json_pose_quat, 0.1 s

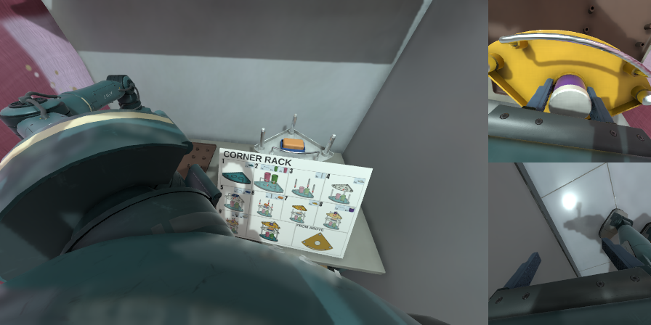R 32 -377 444, 1 -3 -100, -53 85 -3, 110. L 110 772 962, 0 0 -100, -68 73 0, 58. Base. Head 52 46. Camera 79 64 1389, 43 55 -72, 78 -62 0
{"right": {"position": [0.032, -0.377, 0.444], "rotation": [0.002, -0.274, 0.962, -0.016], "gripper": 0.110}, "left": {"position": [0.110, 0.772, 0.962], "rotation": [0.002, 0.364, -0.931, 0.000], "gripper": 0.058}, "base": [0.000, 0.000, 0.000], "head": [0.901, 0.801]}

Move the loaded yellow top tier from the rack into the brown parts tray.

{"right": {"position": [0.032, -0.377, 0.443]}, "left": {"position": [0.105, 0.775, 0.928], "rotation": [0.002, 0.364, -0.931, -0.001], "gripper": 0.048}}
